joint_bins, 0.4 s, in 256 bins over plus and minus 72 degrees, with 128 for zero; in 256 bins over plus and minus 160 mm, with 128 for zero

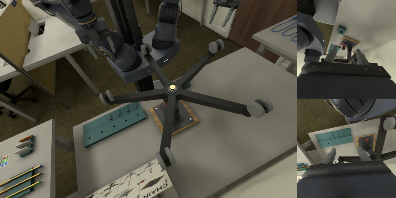R joints -20 -31 -4 120 -22 95 32, 204 -277 1109, 3 -1 -100, 30 95 0, 69. L joints -45 1 -77 110 17 73 -118, 333 294 1025, 9 -56 -82, 99 17 -1, 62. Torso joints 494. Base. Camera 756 -364 1426, -56 22 -80, 57 80 -18

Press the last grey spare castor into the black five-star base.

131 119 106 120 113 132 106 161 128 128 128 128 128 128 127 143 129 128 128 128
